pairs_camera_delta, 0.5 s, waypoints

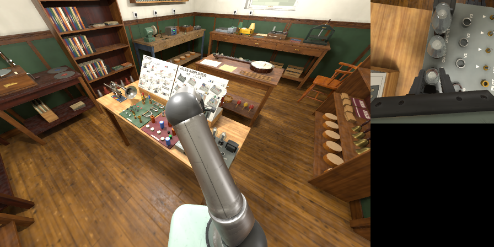R 137 31 797, 38 75 55, -38 66 -64, 29. Head 5 46. Camera 718, 0 -70 -72

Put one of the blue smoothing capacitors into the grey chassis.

position x=-1 y=-3 z=-3 rotation rx=+0.0 ry=-0.5 rz=-0.4 grip=+18 | head pan=-0.1 tilt=+0.0
